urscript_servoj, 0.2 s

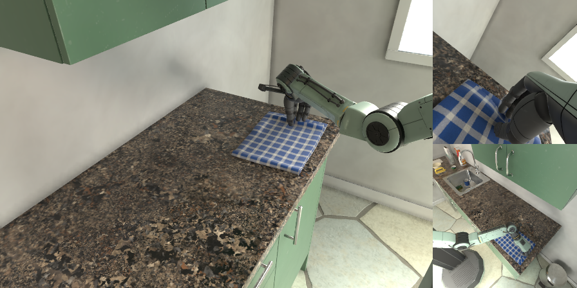R joints -64 39 57 -37 -75 64, 497 592 23, 8 1 -100, 100 5 8, 20, tips 20 36 148, 27 75 150, 6 75 150, -16 75 145. Torso joints 733. Camera -571 223 681, 68 46 -57, 54 -84 -3
servoj([-1.1146, 0.6817, 0.9862, -0.6405, -1.3142, 1.1144])
rq_move(212)
set_thumb([0.020, 0.036, 0.148])
set_index([0.027, 0.075, 0.150])
set_middle([0.006, 0.075, 0.150])
set_ring([-0.016, 0.075, 0.145])
set_torso([0.733])

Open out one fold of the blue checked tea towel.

servoj([-1.1177, 0.6776, 0.9917, -0.6422, -1.3174, 1.1161])
rq_move(225)
set_thumb([0.020, 0.038, 0.148])
set_index([0.027, 0.070, 0.150])
set_middle([0.006, 0.070, 0.150])
set_ring([-0.016, 0.071, 0.146])
